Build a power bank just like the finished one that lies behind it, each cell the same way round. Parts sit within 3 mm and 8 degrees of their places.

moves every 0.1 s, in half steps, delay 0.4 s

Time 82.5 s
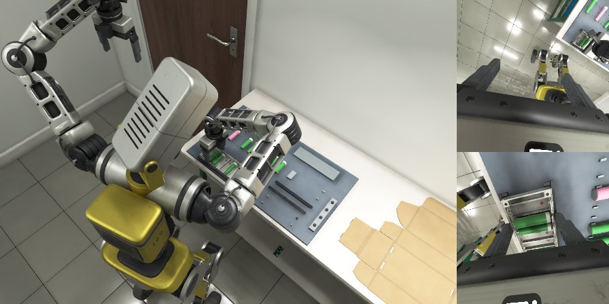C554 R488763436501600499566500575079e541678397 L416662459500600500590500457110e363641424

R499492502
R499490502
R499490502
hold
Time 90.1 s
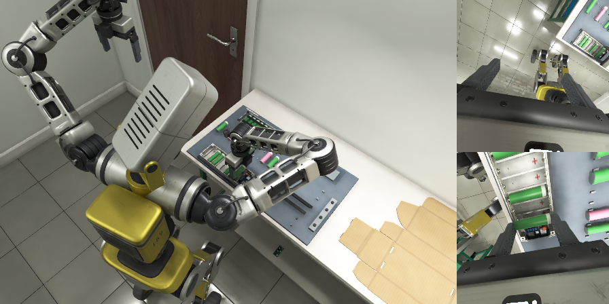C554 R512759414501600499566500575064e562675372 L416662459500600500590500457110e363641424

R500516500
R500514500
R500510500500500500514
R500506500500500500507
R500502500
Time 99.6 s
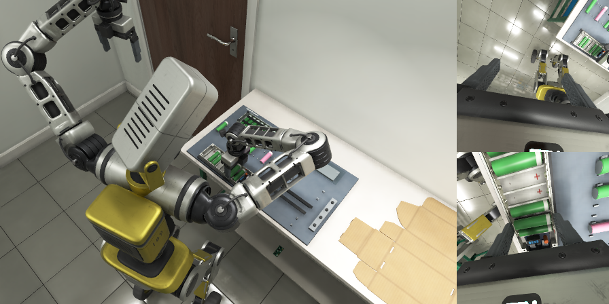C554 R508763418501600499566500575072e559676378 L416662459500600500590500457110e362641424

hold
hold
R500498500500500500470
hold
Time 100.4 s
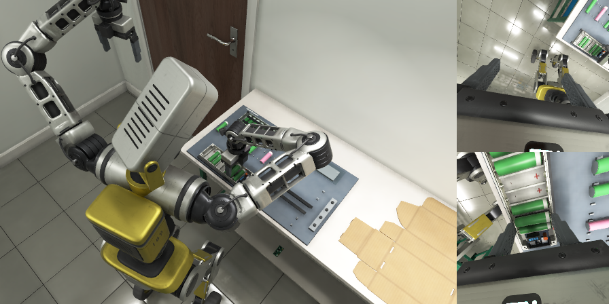C554 R508761418500600499566500575041e559675377 L416662459500600500590500457110e362641424

R502512501
R500514500
R500514500
R500516500
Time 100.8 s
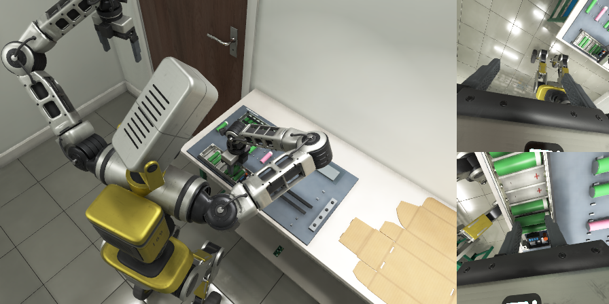C554 R508762418501600499566500575041e559676377 L416662459500600500590500457110e362641424

R501514498
R501510498
hold
hold
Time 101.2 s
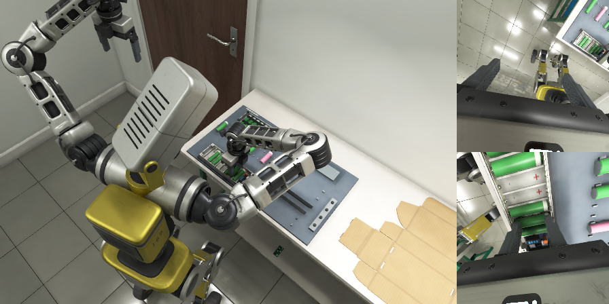C554 R508764418501600500566500575042e559677378 L416662458500600500590500457110e362641424

R503484502
R510462510500500500512
R527462540
R547478570500500500523
R556494589e487506520
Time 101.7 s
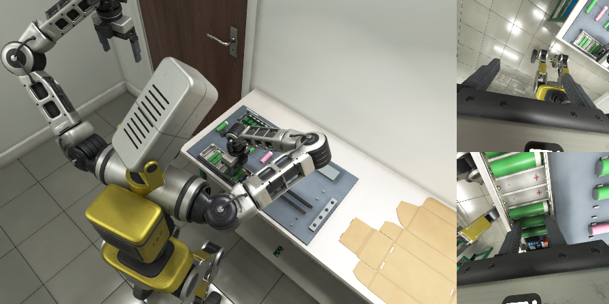C554 R509763418500600499566500575042e559676378 L416662459500600500590500457110e362641424

R558504593500500500510
R553510587
R547514575
R530522547
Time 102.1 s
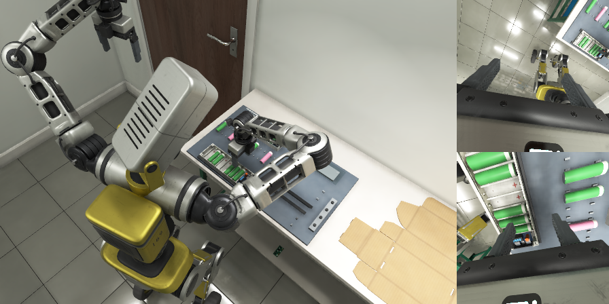C554 R517758431500600499566500575066e559676378 L417662459500600500590500457110e363641424

R514528521
R505520506
R502506501501500498504
R500500500
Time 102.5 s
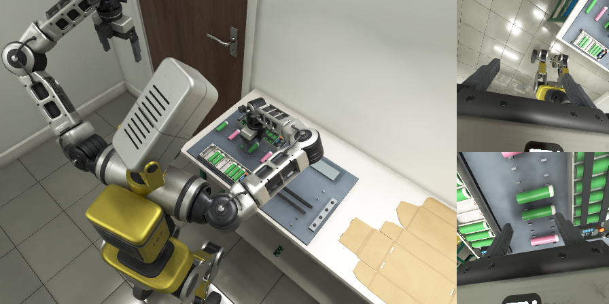C554 R527761447500600499566501575076e555681385 L417662459500600500590500457110e363641424

hold
R500500500500500500497
hold
hold
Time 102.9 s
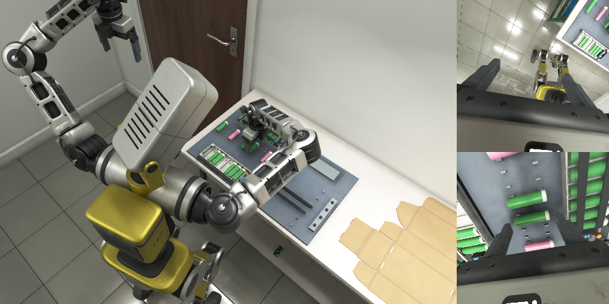C554 R528763447501600500566500575080e555683385 L416662459500600500590500457110e363641424

R497506500
R494510501
R496514502
R499512502
R500508500
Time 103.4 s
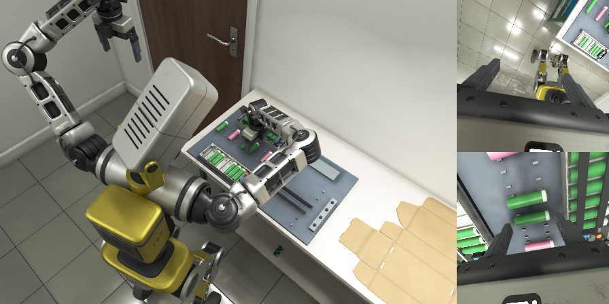C554 R528763447501600500566500575077e555683386 L416662459500600500590500457110e363641424

hold
hold
R500500500500500500460
R500500500500500500460
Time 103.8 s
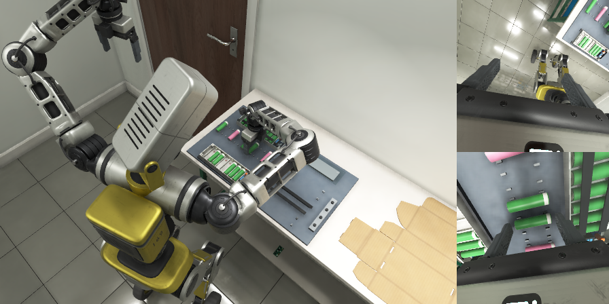C554 R527766448501600499566500575077e554684386 L416662459500600500590500457110e363641424

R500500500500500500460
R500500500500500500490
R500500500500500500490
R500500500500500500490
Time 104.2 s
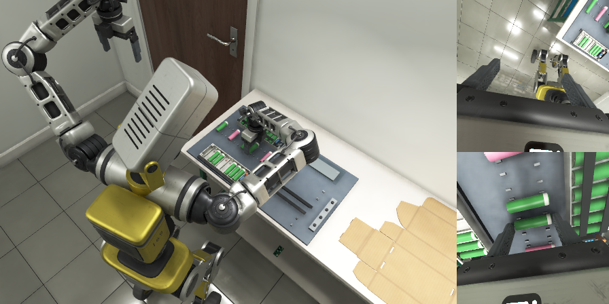C554 R527766448501600499566500575064e554684386 L416662459500600500590500457110e363641424

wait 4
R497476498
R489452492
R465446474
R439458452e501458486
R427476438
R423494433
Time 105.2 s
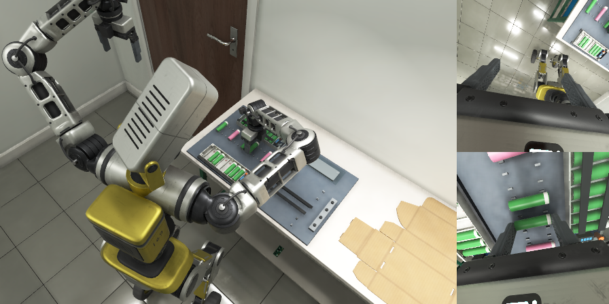C554 R526761447501600500566500575064e555681385 L417662459500600500590500457110e363641424

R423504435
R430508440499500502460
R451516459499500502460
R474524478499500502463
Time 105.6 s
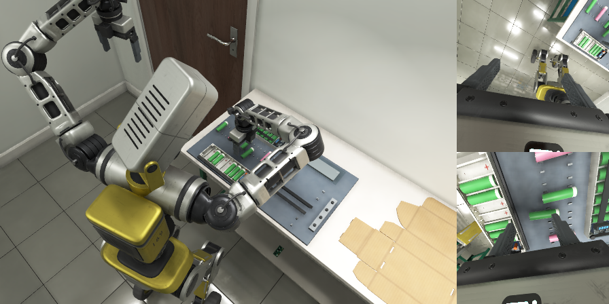C554 R511755435501600500566499575054e555674383 L416662459500600500590500457110e363641424

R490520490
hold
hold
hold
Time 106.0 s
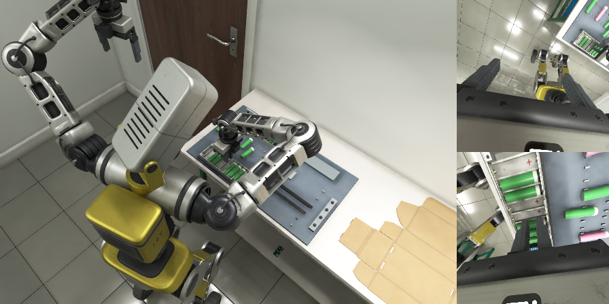C554 R500759426500600500567500575000e553674385 L416662459500600500590500457110e363641424

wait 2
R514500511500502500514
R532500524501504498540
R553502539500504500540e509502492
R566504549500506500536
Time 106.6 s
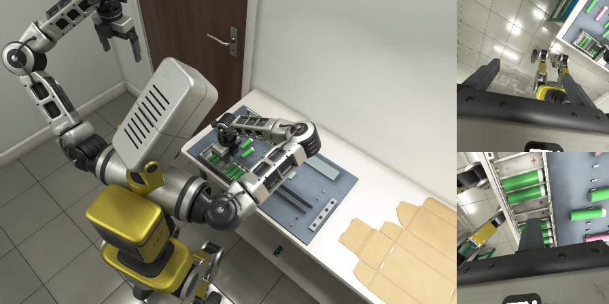C554 R500760425500600499566500575000e553675385 L416662459500600500590500457110e363641424

R571504553500508500500
R566506549500508500508
R546510535500506500500
R527514520
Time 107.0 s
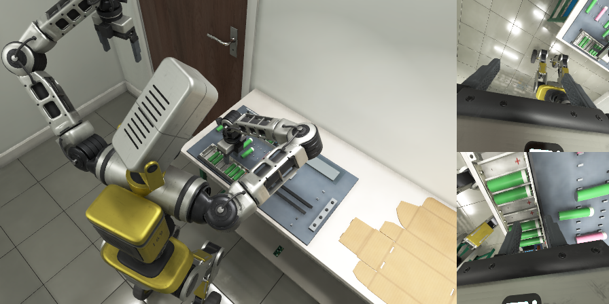C554 R508760431500600499569500573056e555676384 L416662459500600500590500457110e362641424

R513510510
R503504502501500498500
hold
hold
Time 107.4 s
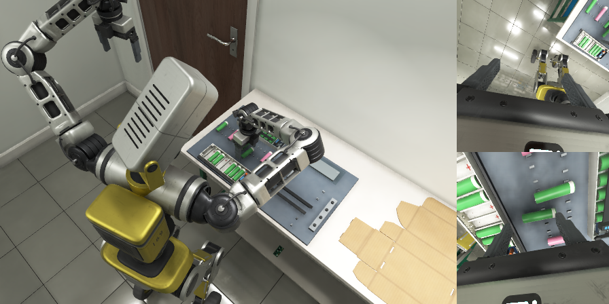C554 R520762440500600499572501569077e556679384 L417662459500600500590500457110e362641424

R499506502
R498514503500502500500
R498516503
R499514502
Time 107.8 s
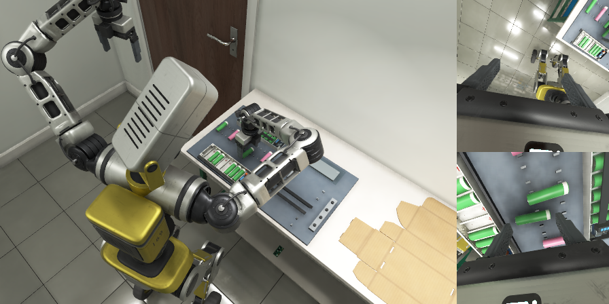C554 R521763441501600499572500569077e556680384 L416662459500600500590500457110e362641424

hold
hold
hold
R498500499500500500460
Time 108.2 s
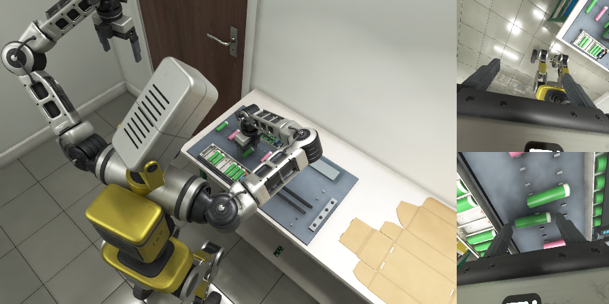C554 R521765441501600499573500569077e555681385 L416662459500600500590500457110e362641424

R500500500500500500460
R500500500500500500460
R500500500500500500490
R500500500500500500490
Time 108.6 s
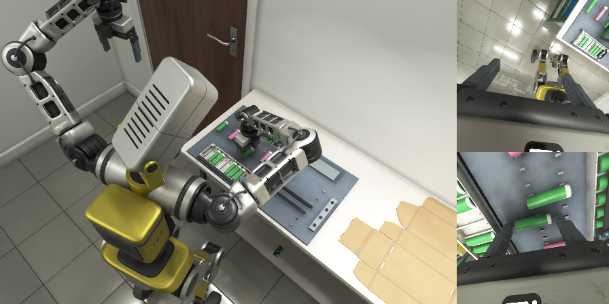C554 R521766441501600499573500569075e555681385 L416662459500600500590500457110e362641424

R500500500500500500490
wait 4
R496480499
R491462496
R476452482500498500500
R457456468500494500500
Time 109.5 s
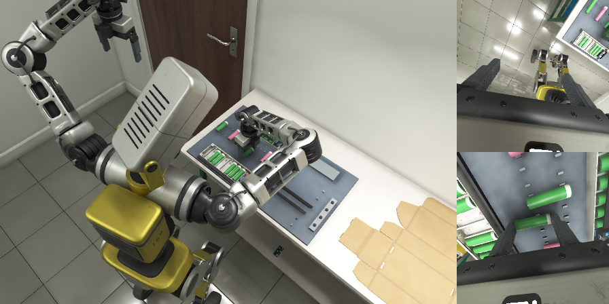C554 R521766441501600499573500569064e555681385 L416662459500600500590500457110e362641424

R442470454500492500500
R433488445500492500500e489476502
R435502449499492502500
R445512457499492502500
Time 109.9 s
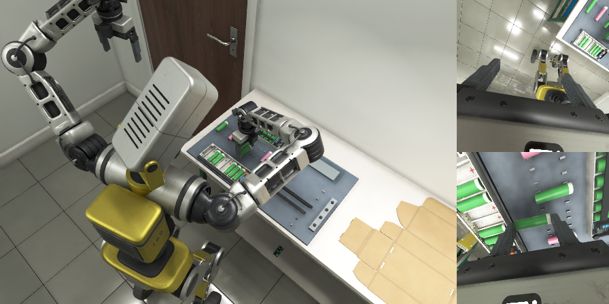C554 R516757438501600500571500570064e555676383 L417662459500600500590500457110e362641424

R464520471
R484524485
R494516495
hold
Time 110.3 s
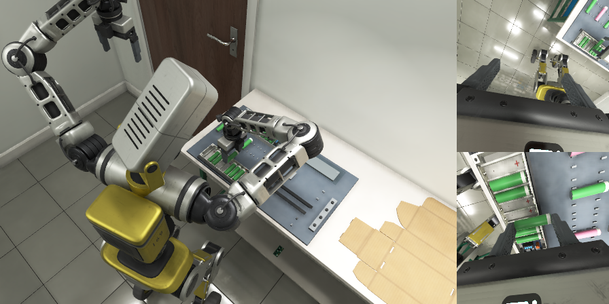C554 R502757427501600500567500574064e553673384 L416662459500600500590500457110e363641424

hold
hold
R500502500500500500507
R500506500
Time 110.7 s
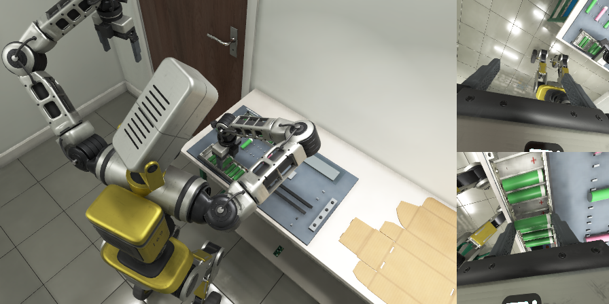C554 R500760425500600500567500575064e552674386 L416662459500600500590500457110e363641424

R500512500
R500516500
R500514500
R500510500500498500514
R502506501500498500506
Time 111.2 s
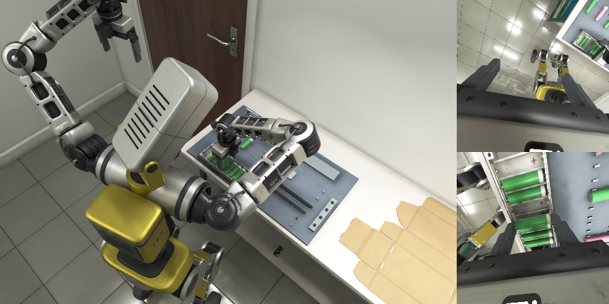C554 R500761425500600500567500575064e552675386 L416662459500600500590500457110e363641424

hold
R501502498
R501500498
R501496498
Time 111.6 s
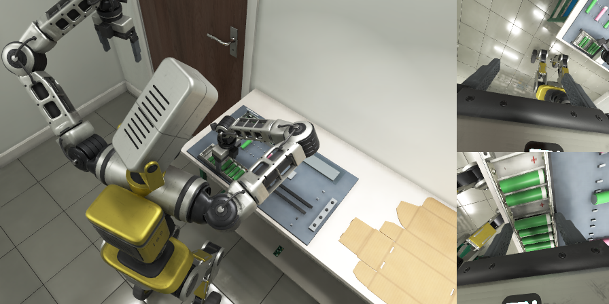C554 R500763425500600499566500575077e552676387 L416662459500600500590500457110e363641424

R501492498
R498488499
R498490499
R500494500
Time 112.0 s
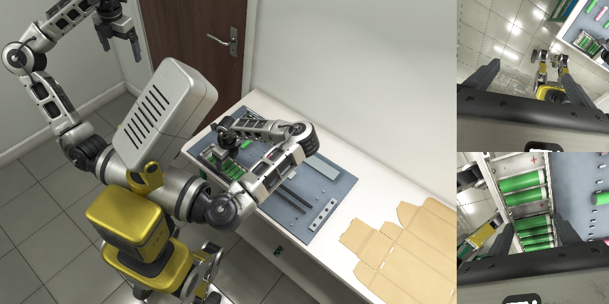C554 R500763425500600499566500575071e552676386 L416662459500600500590500457110e363641424

hold
hold
R500500500500502500471
hold
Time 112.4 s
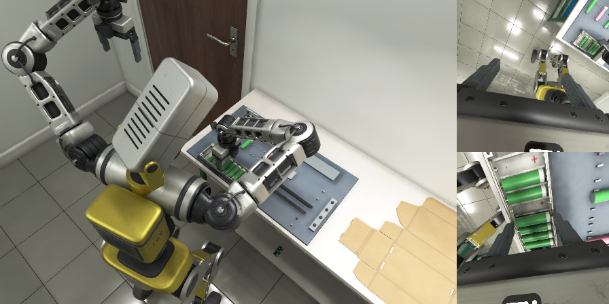C554 R500761425500600499566500575071e552675386 L416662459500600500590500457110e363641424

hold
hold
hold
R500506500
R499512502
